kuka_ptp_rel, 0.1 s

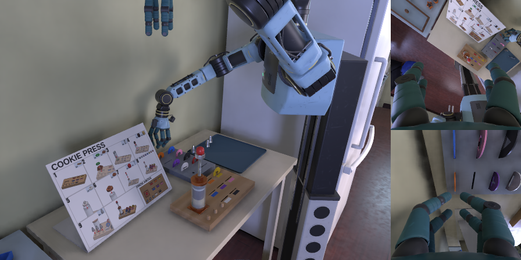R joints 53 45 -80 72 76 -56 -118, 528 -264 107, 12 16 -98, -81 59 0, 14, tips 19 -15 131, 19 15 131, -19 15 131, -19 -15 131. L joints 136 35 -100 76 -56 115 -44, 449 194 669, 0 0 -100, 0 -100 0, 112, tips 19 66 131, 19 -66 131, -19 -66 131, -19 66 131. Torso joints 887. Base. Camera 350 978 745, 1 -91 -41, -100 -2 2

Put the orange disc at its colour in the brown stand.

R: PTP_REL {A1 -0.70, A2 -1.31, A3 0.04, A4 -2.38, A5 0.19, A6 0.95, A7 -1.21}
R: GRIP(13.9)
